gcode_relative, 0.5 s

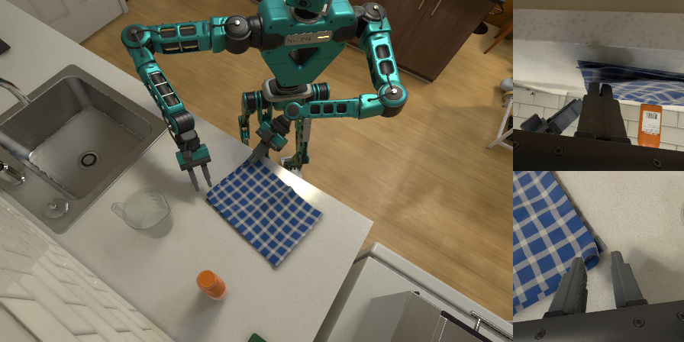R 449 -405 47, 65 14 -75, 20 -98 -1, 30. L 378 -225 36, 41 -69 -59, 86 51 0, 2. Camera 865 -345 933, -44 12 -89, 19 98 4

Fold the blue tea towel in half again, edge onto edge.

T2 G91 G1 X-10.8 Y-8.5 Z-1.1 A0.0 B0.1 C4.5 S0.0
